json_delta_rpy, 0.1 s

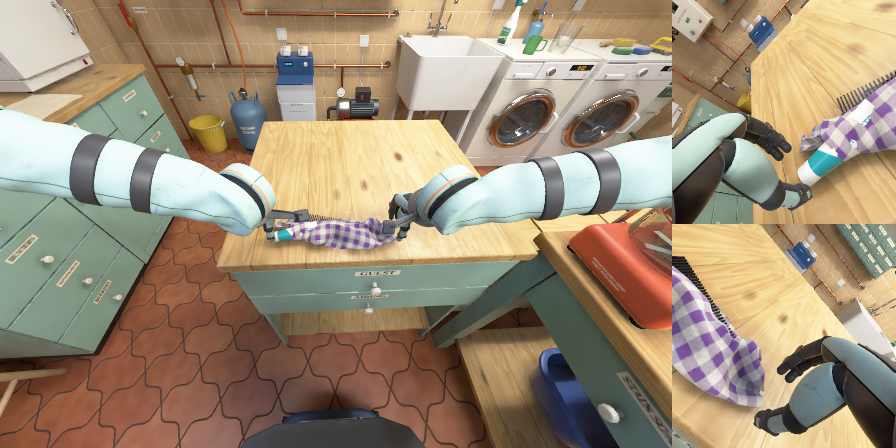R 525 -159 870, 3 0 -100, 100 0 3, 45, tips 13 11 105, 18 68 105, 4 68 105. L 530 115 870, 1 0 -100, -97 -23 -1, 39, tips 13 -13 104, 17 -65 105, 3 -66 105. Base. Head -3 34. Camera 219 -5 1245, 64 -4 -76, -5 -100 1

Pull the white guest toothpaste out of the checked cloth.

{"right": {"position": {"x": 1.1, "y": 2.7, "z": -3.9}, "grip": 0.64}, "left": {"position": {"x": -0.3, "y": -1.1, "z": -3.6}, "grip": 0.47, "thumb": {"thumb_x": 0.0, "thumb_y": 1.0, "thumb_z": 0.0}}}
